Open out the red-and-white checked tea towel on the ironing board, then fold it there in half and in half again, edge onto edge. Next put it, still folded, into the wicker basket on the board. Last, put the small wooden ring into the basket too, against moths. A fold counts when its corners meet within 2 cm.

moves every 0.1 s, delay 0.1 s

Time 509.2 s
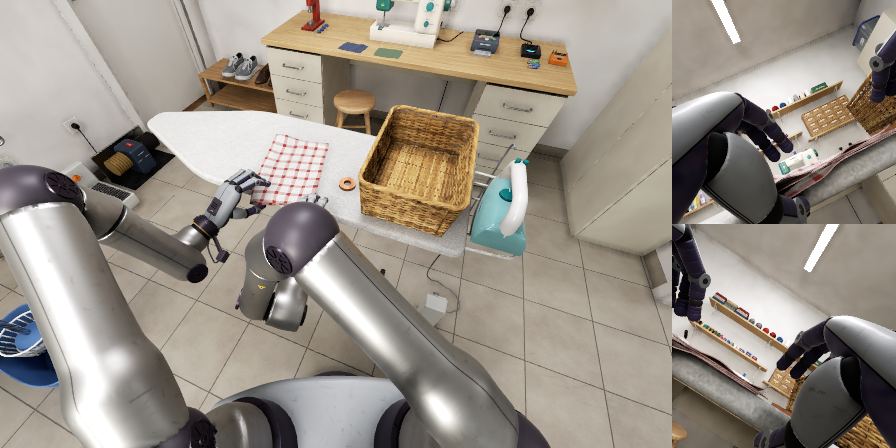C553 R484638362522541589509409540069t516508637i526594638m506595637r484595634 L449637379560546566478588458048t517481637i525417638m506417638r485416634

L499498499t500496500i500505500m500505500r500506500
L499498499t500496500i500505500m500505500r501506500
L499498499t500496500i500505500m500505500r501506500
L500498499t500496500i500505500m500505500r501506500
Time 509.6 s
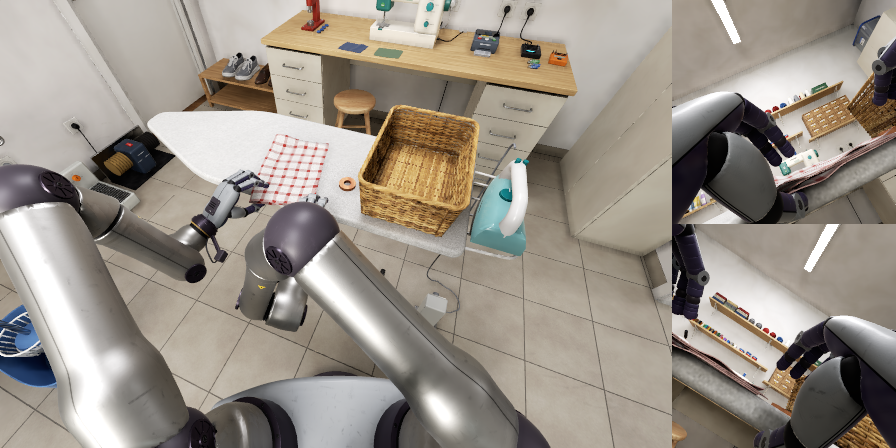C553 R484638362522541589509409540069t516508637i526594638m506595637r484595634 L449636379560546566478588458037t517477637i525424638m506424638r486424634

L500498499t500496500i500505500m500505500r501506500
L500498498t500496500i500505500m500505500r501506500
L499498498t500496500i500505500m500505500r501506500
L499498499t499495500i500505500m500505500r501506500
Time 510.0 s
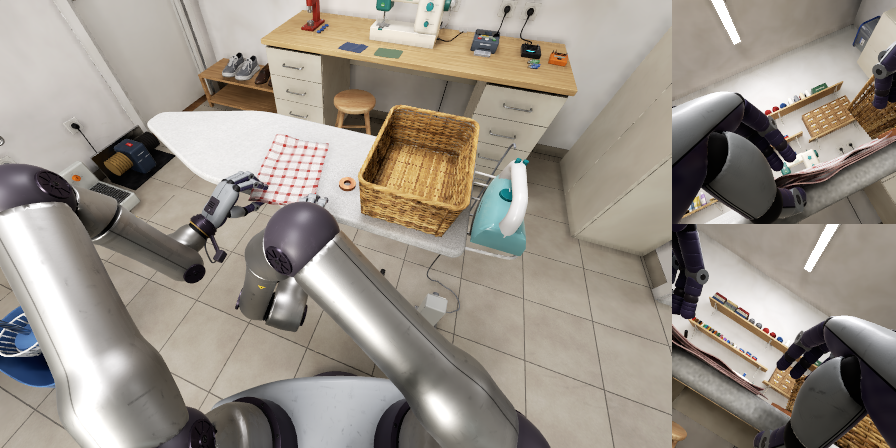C553 R484638362522541589509409540069t516508637i526594638m505595637r484595634 L448635378560546566478588458025t517472637i524430638m505430638r487432634

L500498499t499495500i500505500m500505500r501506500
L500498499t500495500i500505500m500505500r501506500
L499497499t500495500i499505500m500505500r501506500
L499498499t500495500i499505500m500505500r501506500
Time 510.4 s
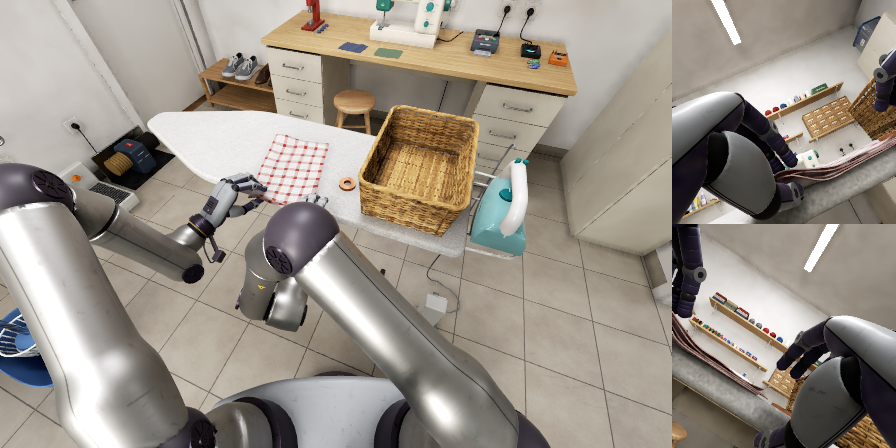C553 R484638362522541589509409540069t516508637i526594638m505595637r484595634 L448634377560546566478588458013t517466637i524437638m506437638r487440634

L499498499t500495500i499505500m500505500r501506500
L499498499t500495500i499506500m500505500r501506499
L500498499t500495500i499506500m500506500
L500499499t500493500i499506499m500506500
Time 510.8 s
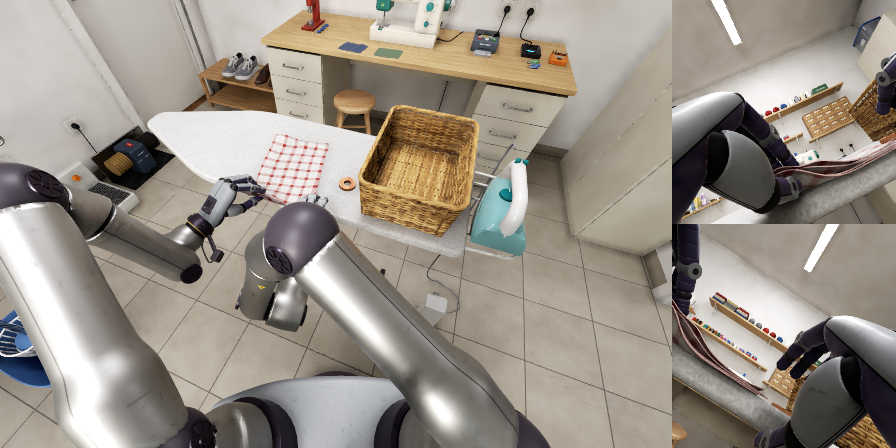C553 R484638362522541589509409540069t516508637i526594638m505595637r484595634 L448633377560546566478588458004t516463638i523442639m505442639r488446634

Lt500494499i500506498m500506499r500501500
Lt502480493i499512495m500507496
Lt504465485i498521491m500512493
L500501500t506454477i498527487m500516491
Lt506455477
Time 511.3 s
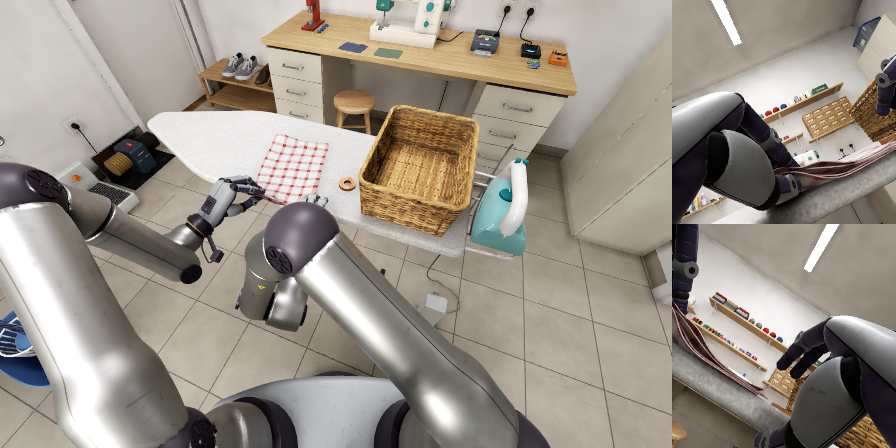C553 R484638362522541589509409540069t516508637i526594638m505595637r484595634 L448633377560546566478588458001t516461638i523445638m506444639r488447634

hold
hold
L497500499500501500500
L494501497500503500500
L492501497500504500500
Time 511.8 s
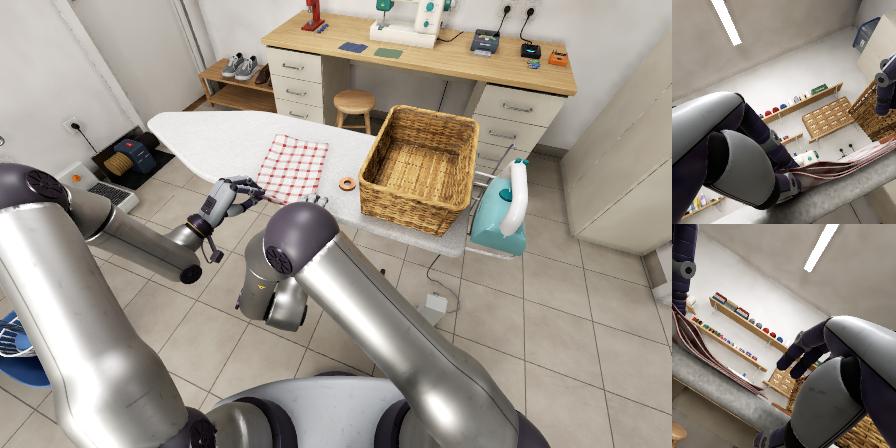C553 R484638362522541589509409540069t516508637i526594638m506595637r484595634 L447634376561546565478588458000t516461638i523445638m506444639r488447634

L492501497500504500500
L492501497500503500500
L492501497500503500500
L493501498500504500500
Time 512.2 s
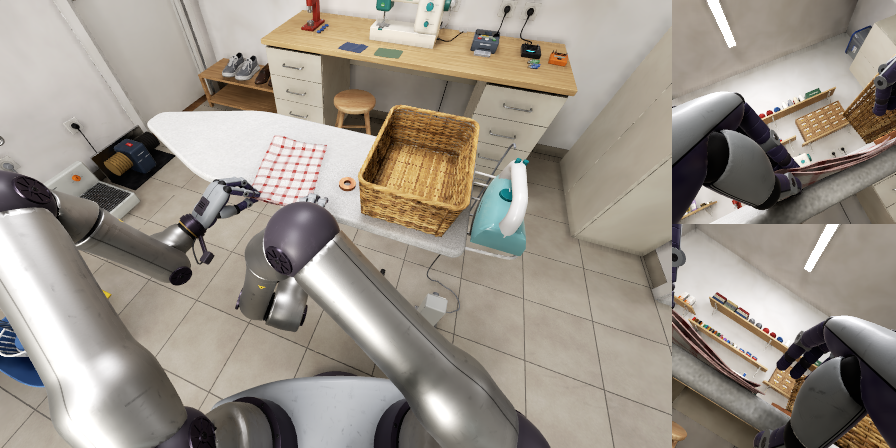C553 R484638362522541589509409540069t516508637i526594638m505595637r484595634 L444634375564546562476588460000t516461638i523445638m506444639r488447634

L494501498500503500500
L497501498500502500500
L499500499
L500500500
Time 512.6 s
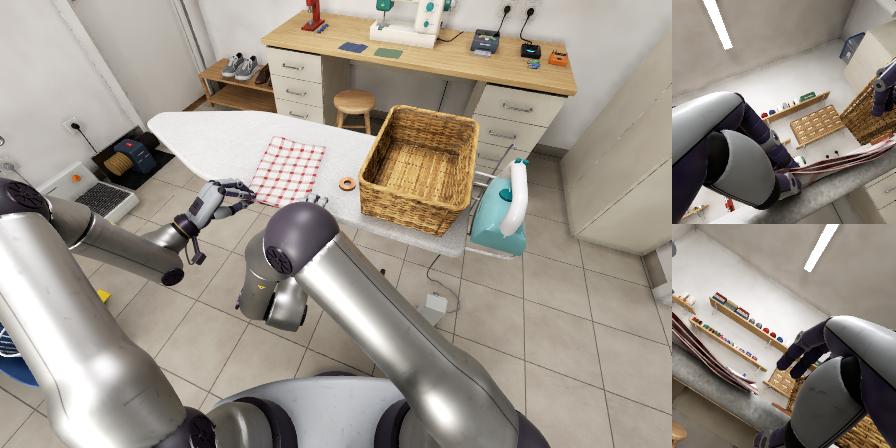C553 R484638362522541589509409540069t516508637i526594638m506595637r484595634 L442635374566546559474588461000t516461638i523445638m506444639r488447634

hold
R500500501 L499500499
R498501505 L497501496
R496502510 L496501492500501500500
R492502512 L496501492
